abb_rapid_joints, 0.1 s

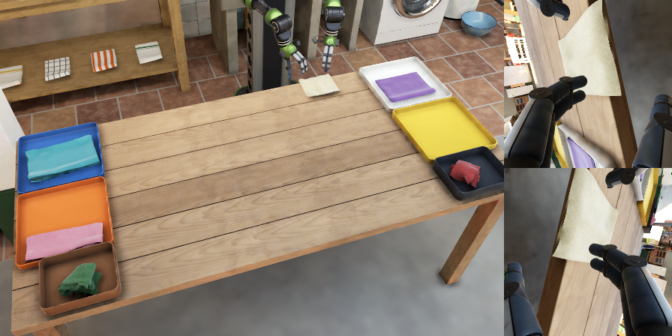R joints -18 -12 95 3 -72 -13, 477 -58 56, 67 41 -62, 53 32 79, 90, tips 0 -97 133, 12 10 147, -12 10 147. L joints -17 -12 96 3 -72 -15, 477 66 56, 67 -41 -62, -53 32 -79, 90, tips 0 97 133, 12 -10 147, -12 -10 147. Torso joints 756. Base. Camera 2135 -850 1393, -64 21 -74, 31 95 0
T_ROB_R: MoveAbsJ [-18.4,-11.5,95.4,2.8,-72.3,-13.2], vmax, fine, tool0;
T_ROB_R: g_MoveTo 89.6;
T_ROB_R: Set_thumb [0.0,-96.8,132.5];
T_ROB_R: Set_index [11.5,10.0,146.7];
T_ROB_R: Set_middle [-11.5,9.8,146.9];
T_ROB_L: MoveAbsJ [-17.1,-11.8,95.7,3.0,-72.4,-14.7], vmax, fine, tool0;
T_ROB_L: g_MoveTo 89.9;
T_ROB_L: Set_thumb [0.0,97.1,132.5];
T_ROB_L: Set_index [11.5,-9.7,146.6];
T_ROB_L: Set_middle [-11.5,-10.1,146.8];
Set_torso [756.1];
Set_base [0.0,0.0,0.0];

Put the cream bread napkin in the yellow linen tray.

T_ROB_R: MoveAbsJ [-18.3,-9.5,89.3,2.9,-68.1,-13.4], vmax, fine, tool0;
T_ROB_R: g_MoveTo 89.3;
T_ROB_R: Set_thumb [0.0,-96.9,132.5];
T_ROB_R: Set_index [11.5,10.1,146.6];
T_ROB_R: Set_middle [-11.5,9.7,146.9];
T_ROB_L: MoveAbsJ [-16.9,-9.7,89.4,3.1,-68.3,-15.1], vmax, fine, tool0;
T_ROB_L: g_MoveTo 89.4;
T_ROB_L: Set_thumb [0.0,97.2,132.5];
T_ROB_L: Set_index [11.5,-10.1,146.6];
T_ROB_L: Set_middle [-11.5,-9.2,146.7];
